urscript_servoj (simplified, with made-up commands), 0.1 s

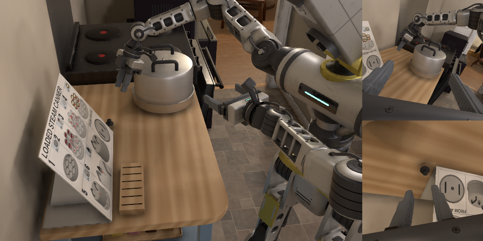R joints 33 107 -58 81 -59 49 145, 343 -647 160, 41 -1 -91, -5 100 -3, 30. L joints 100 13 -102 127 -13 -20 -69, 241 -200 327, -5 -99 -13, -100 4 4, 94. Torso joints 483. Base. Camera 840 490 891, -45 -67 -59, -83 55 1
right: servoj([0.5805, 1.8734, -1.0088, 1.4134, -1.0241, 0.8486, 2.5379])
right: rq_move(186)
left: servoj([1.7475, 0.2321, -1.7848, 2.2217, -0.2320, -0.3556, -1.1965])
left: rq_move(38)
set_torso([0.483])
set_base([0.000, 0.000, 0.0000])

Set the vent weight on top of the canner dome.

right: servoj([0.5415, 1.6836, -0.9033, 1.2407, -1.1184, 0.9697, 2.4438])
left: servoj([1.7463, 0.2333, -1.7840, 2.2231, -0.2335, -0.3551, -1.1968])
set_base([0.000, 0.000, -0.0002])
